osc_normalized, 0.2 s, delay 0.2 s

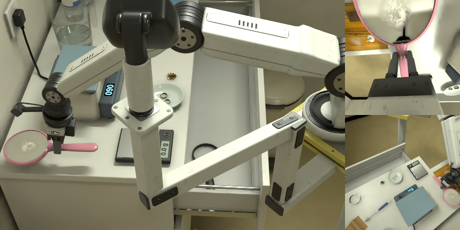R 583 420 261, 12 12 -99, 74 -67 0, 19. Camera -299 753 1239, 56 -44 -71, -65 -76 -4

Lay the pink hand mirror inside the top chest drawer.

[-0.051, -0.055, 0.090, 0.000, 0.000, 0.000, 0.99]
